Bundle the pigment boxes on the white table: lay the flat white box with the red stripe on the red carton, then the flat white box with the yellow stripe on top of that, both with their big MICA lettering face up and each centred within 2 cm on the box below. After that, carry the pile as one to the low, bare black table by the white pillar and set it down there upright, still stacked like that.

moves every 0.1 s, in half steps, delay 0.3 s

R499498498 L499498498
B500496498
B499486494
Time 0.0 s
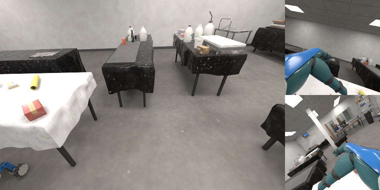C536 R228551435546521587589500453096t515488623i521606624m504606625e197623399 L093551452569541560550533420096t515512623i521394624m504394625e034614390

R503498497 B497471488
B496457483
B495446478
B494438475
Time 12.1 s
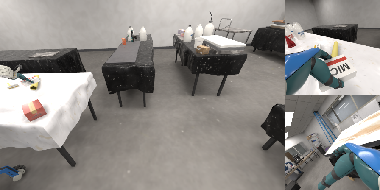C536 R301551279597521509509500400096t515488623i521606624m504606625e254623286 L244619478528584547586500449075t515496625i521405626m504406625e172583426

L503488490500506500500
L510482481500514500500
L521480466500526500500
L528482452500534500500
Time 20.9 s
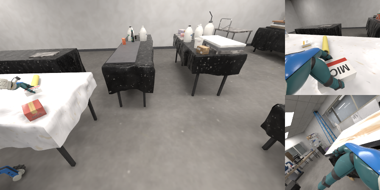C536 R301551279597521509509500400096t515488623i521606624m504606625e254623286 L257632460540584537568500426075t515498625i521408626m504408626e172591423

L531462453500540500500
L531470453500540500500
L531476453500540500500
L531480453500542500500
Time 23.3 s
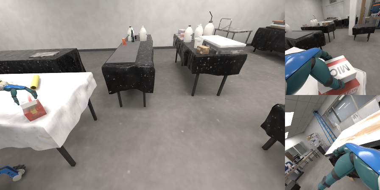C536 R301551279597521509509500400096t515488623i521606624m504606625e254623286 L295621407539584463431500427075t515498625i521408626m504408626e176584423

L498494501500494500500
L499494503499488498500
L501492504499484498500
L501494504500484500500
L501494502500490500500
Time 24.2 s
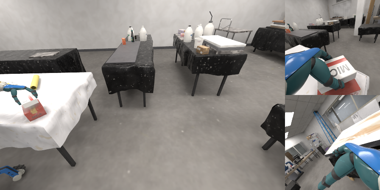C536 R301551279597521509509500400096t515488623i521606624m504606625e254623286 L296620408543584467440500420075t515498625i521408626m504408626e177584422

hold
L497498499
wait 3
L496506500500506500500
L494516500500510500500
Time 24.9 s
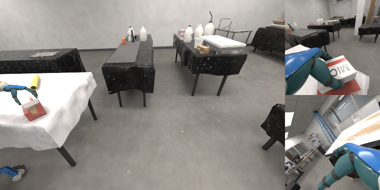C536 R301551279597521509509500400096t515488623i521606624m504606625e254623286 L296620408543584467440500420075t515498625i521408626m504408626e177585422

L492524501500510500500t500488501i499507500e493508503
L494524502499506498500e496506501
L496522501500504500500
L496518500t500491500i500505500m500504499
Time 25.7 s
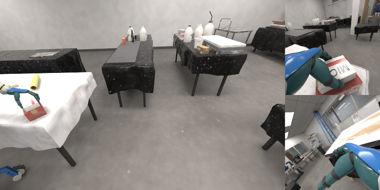C536 R301551279597521509509500400096t515488623i521606624m504606625e254623286 L295628408541584464434500425075t515498625i521408626m504408625e176587422

Lt500511499i500489499m500488500
Lt500509499i500491499m500490500
hold
Li500499500
hold
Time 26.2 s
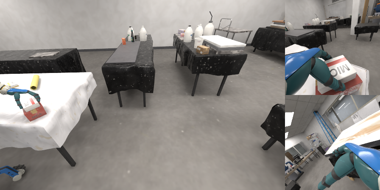C536 R301551279597521509509500400096t515488623i521606624m504606625e254623286 L295628408541584464434500425089t515505624i521401626m504401626e176587422

hold
hold
hold
hold
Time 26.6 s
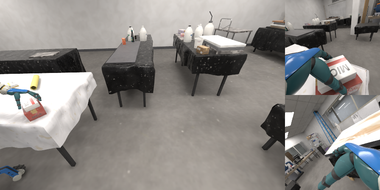C536 R301551279597521509509500400096t515488623i521606624m504606625e254623286 L295628408541584464434500425096t515511623i521396625m504395625e176587422

L498484501t500502500i500498500m500499500
L494468502
L483448511
L464444523
L439454541
L418476558500498500500
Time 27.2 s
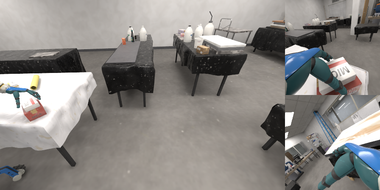C536 R301551279597521509509500400096t515488623i521606624m504606625e254623286 L295624408541584464434500425096t515513623i521395625m504394625e176586422

L407490569e410492549
L404494568e406488544
L404496568e403490537
L406498566500500500500e406490529
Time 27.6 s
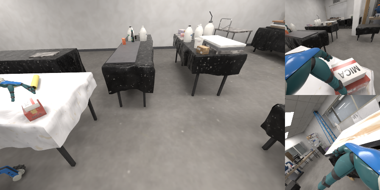C536 R301551279597521509509500400096t515488623i521606624m504606625e254623286 L282617418541584465435500424096t515512623i521395625m504394625e165583430

L408498567e410484523
L406500567
L406498567
L406500567501498502500
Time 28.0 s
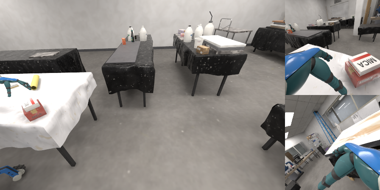C536 R301551279597521509509500400096t515488623i521606624m504606625e254623286 L263617431542584465435501424096t515512623i521395625m504394625e146581438

L408500567
L409500564
L408502567
L408502567e429468489
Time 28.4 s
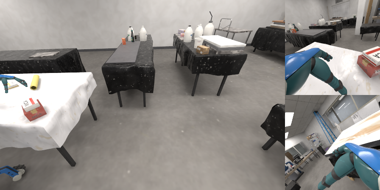C536 R301551279597521509509500400096t515488623i521606624m504606625e254623286 L244617445542584466436501423096t515512623i521395625m504394625e126577440

L408504567500498500500e435462487
L409504564e440468485
L409506564
L408504567
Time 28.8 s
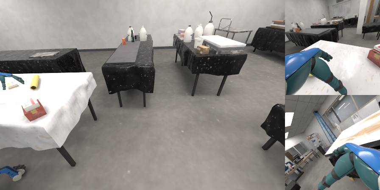C536 R301551279597521509509500400096t515488623i521606624m504606625e254623286 L226618459542584466436501423096t515512623i521395625m504394625e110571439

L408504567
L407506565
L409508564501498502500
L409510564
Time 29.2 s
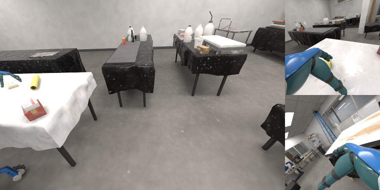C536 R301551279597521509509500400096t515488623i521606624m504606625e254623286 L207620473542584467437501422096t515512623i521395625m504394625e098565435

L409510564
L407512565
L409512564
L409516564500498500500
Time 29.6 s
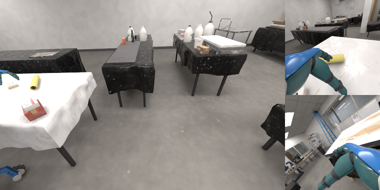C536 R301551279597521509509500400096t515488623i521606624m504606625e254623286 L188622486542585467438501421096t515512623i521395625m504394625e091564432

L413518563e506528504
L413522563e516532507
L418528558
L427534550
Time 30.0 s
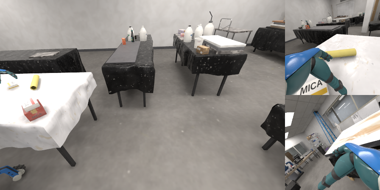C536 R301551279597521509509500400096t515488623i521606624m504606625e254623286 L170625500542584468439500421096t515512623i521395625m504394625e088568430

L452532532
L474526517
L491514506
L497502499
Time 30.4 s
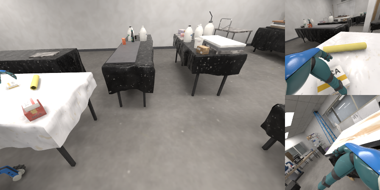C536 R300551279597521509509500400096t515488623i521606624m504606625e254623286 L154632511543584467439500421096t515512623i521395625m504394625e092576432

hold
hold
hold
hold
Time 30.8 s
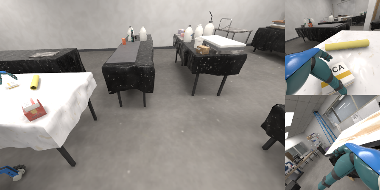C536 R301551279597521509509500400096t515488623i521606624m504606625e254623286 L152635513542585468439500421096t515512623i521395625m504394625e095580433

hold
L503494497
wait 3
L499504496
L500516496500498500500t500497501i500501500
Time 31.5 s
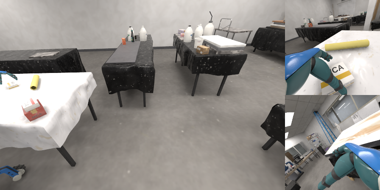C536 R301551279597521509509500400096t515488623i521606624m504606625e254623286 L152635513542585468439500421096t515512623i521395625m504394625e095579433

L500532496t500498501m500502500
L501540497
L499536498
L501524497503500501500
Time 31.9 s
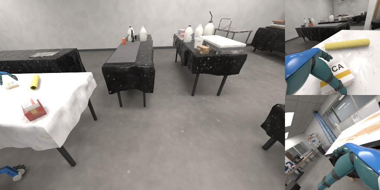C536 R301551279597521509509500400096t515488623i521606624m504606625e254623286 L152637513542585468439500421096t515511623i521398625m504394625e095580433

L499510498
hold
Li501495498
Lt500494501m500506500
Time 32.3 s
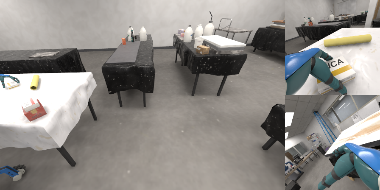C536 R301551280597521509509500400096t515488623i521606624m504606625e254623286 L152645513542585469440501420096t515510624i521401626m504396625e097585433

Lt500488501m500512500
Lt500487500i500496499m500512500
Lt500490500m500511500
Lt500500501i500501500m500499500
Lt500496501i500506501m501500500
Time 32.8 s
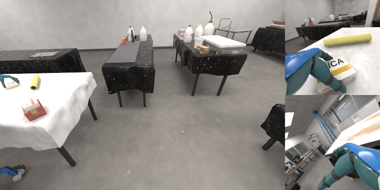C536 R301551279597521509509500400096t515488623i521606624m504606625e254623286 L152645513542585469440501420088t515504625i521400626m504402625e097585433

Lt500490501i500509502m500502500
hold
L500494496t500490500i500506501m500506500
L500486496
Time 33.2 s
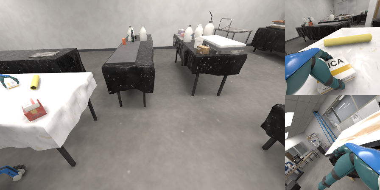C536 R301551279597521509509500400096t515488623i521606624m504606625e254623286 L152645513542585469439501420081t515499625i521401626m504406625e097585432

L501472497
L499452498t501490500m500507499
L499438496t501489500
L499442496m500506500
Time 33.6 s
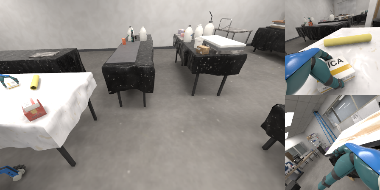C536 R301551279597521509509500400096t515488623i521606624m504606625e254623286 L152644513542585469440501420076t515497625i521405627m504406625e097585432

L499458496
L501476497
hold
hold
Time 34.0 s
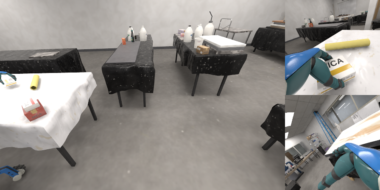C536 R301551279597521509509500400096t515488623i521606624m504606625e254623286 L152635513542585469440501420076t516497625i521406627m504407625e094579432

hold
L502482495e500486504
L511468489
L530450473500500500500
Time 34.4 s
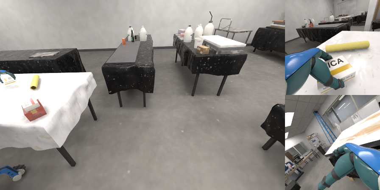C536 R301551279597521509509500400096t515488623i521606624m504606625e254623286 L152632513542585469440500420076t516497625i521406627m504407625e093578432

L555444454
L573442441500502500500
L585450432t499489500i500504500m501507500
L589460430500502500500
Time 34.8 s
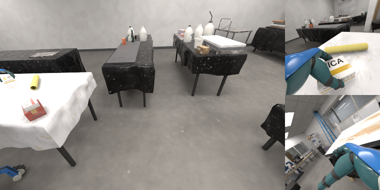C536 R301551280597521508509500400096t515488623i521606624m504606625e254623286 L155628511542585469440500420076t516497625i521406627m504407625e091574432

L592466429500504500500
L592470429
L590474430e519484510
L592476429499502498500e524488512
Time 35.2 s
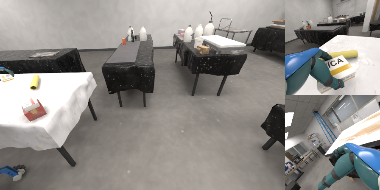C536 R301551279597521508509500400096t515488623i521606624m504606625e254623286 L171618499541585468439500421075t515497625i521406627m504407625e087564430

L592476429
L594480428500502500500
L594482428500502500500
L592482429500502500500
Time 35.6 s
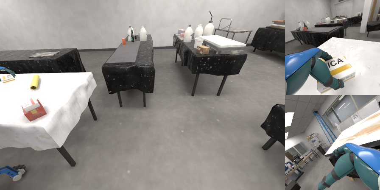C536 R301551279597521508509500400096t515488623i521606624m504606625e254623286 L190614485541585467437500422075t515497625i521406626m504407625e090561431

L592484427500502500500
L593486426500502500500
L594486428
L594486428499502498500
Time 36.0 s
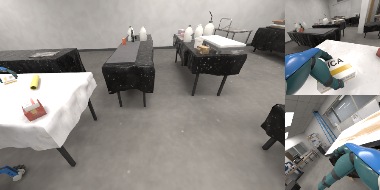C536 R301551279597521508509500400096t515488623i521606624m504606625e254623286 L210610471540585466436500423075t515497625i521406626m504407625e098563435

L594488428t501489501m500507500
L593490426502502499500e584518512
L593490426502502499500
L592490429500504500500
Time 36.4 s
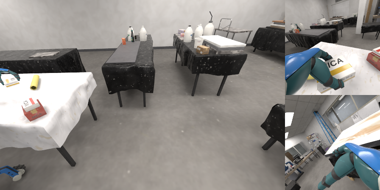C536 R301551279597521508509500400096t515488623i521606624m504606625e254623286 L229609457540585465435500424075t515497625i521406626m504407625e111568439

L592492429
L592494429
L592494429502502499500
L592496429
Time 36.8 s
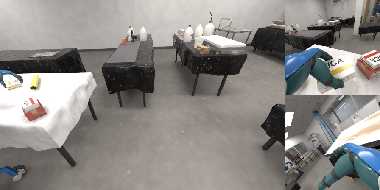C536 R301551279597521508509500400096t515488623i521606624m504606625e254623286 L248607442539585465433500425075t515497625i521406626m504407625e129572441

L592498429499502498500e600504471
L592500427499502498500
L590502430
L587508433502502499500
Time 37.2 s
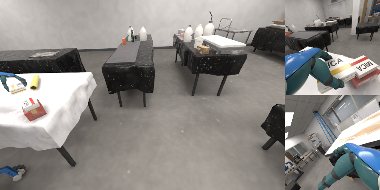C536 R301551279597521508509500400096t515488623i521606624m504606625e254623286 L268607428538585464432499426075t515497625i521406626m504407625e149576438

L579512439
L557514454
L532514472
L512506491
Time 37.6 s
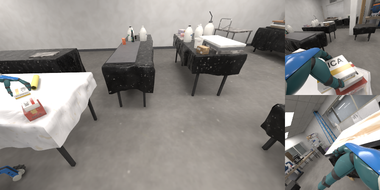C536 R301551279597521508509500400096t515488623i521606624m504606625e254623286 L287608414538585463431499428075t515497625i521406626m504407625e169576430

hold
hold
hold
hold
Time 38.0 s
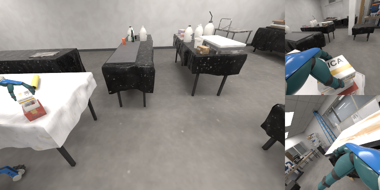C536 R301551279597521509509500400096t515488623i521606624m504606625e254623286 L296612407538585463431500428075t515497625i521406626m504407625e177578424

hold
hold
L494498502
hold
L494498502
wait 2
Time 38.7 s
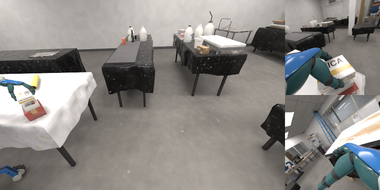C536 R301551279597521509509500400096t515488623i521606624m504606625e254623286 L296612408538585464431500428075t515497625i521406626m504407625e177578424

hold
L499506496500502500500
L499516496
L499524496500502500500e503508497
L499524498
